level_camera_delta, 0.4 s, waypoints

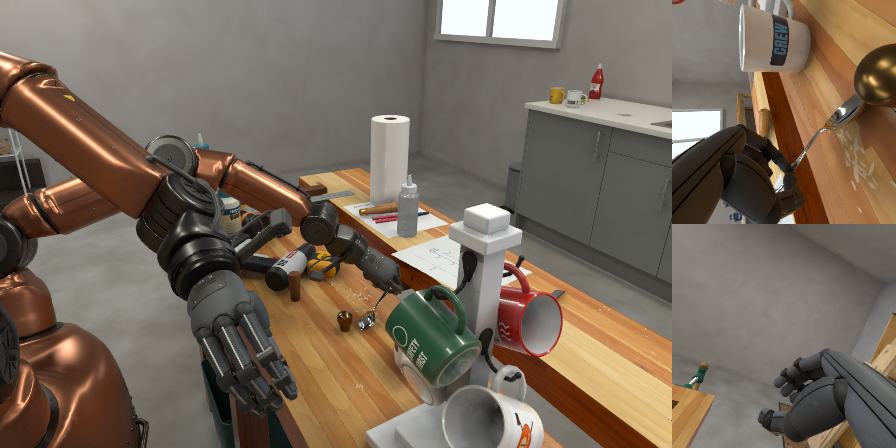R -44 277 326, 56 73 -39, 2 -49 -87, 26, tips 13 20 104, 17 59 105, 3 58 105, -10 59 102. L 109 547 929, 36 83 43, -80 3 60, 0, tips 14 -28 90, 16 -44 92, 5 -38 54, -8 -35 48. Camera 597, 0 39 92, 100 1 0

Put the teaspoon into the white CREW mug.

R500500500500500500499t500500500i500501500m500500500r500500500 L503480484518518482501t501496499i501504497m500501501r500499500
